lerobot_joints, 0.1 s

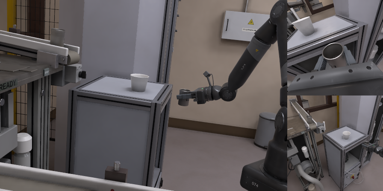R joints 130 28 24 132 125 52 11, 22 -574 943, 46 -84 -27, -88 -48 0, 51. Camera 1055 442 1288, -60 -76 -24, -80 60 10
{"j1.pos": 130.2, "j2.pos": 28.2, "j3.pos": 24.1, "j4.pos": 131.8, "j5.pos": 125.0, "j6.pos": 51.8, "j7.pos": 11.2, "grip.pos": 46}

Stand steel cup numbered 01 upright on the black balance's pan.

{"j1.pos": 129.0, "j2.pos": 31.9, "j3.pos": 23.2, "j4.pos": 133.0, "j5.pos": 127.6, "j6.pos": 54.1, "j7.pos": 5.9, "grip.pos": 37}
